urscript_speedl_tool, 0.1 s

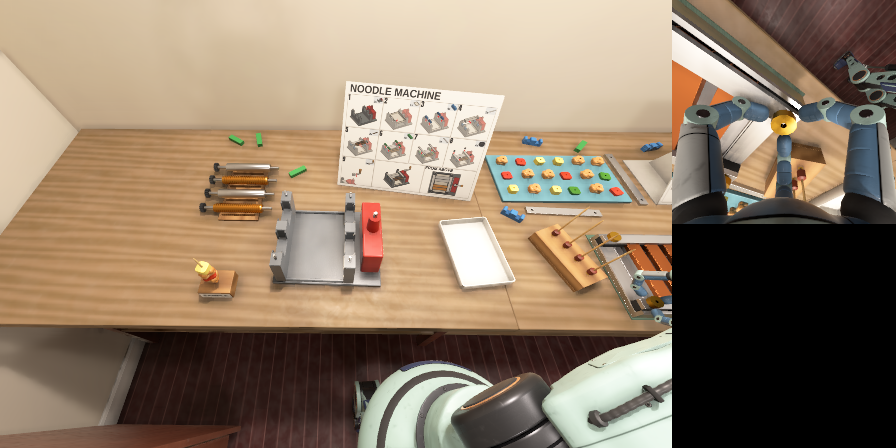R 739 650 196, 0 100 0, -99 0 -13, 37, tips 0 -27 132, 23 13 132, -23 14 133. Base. Head 0 57. Camera 696, 0 84 54, 100 0 0

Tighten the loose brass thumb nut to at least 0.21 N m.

speedl(in_tool([0.000, 0.000, 0.000, 0.00, 0.00, 0.00]), a=5)
rq_move(206)
set_thumb([0.000, 0.030, 0.000])
set_index([-0.021, -0.010, -0.001])
set_middle([0.021, -0.016, -0.001])
set_base([0.000, 0.000, 0.00])
set_head([0.00, 0.00])
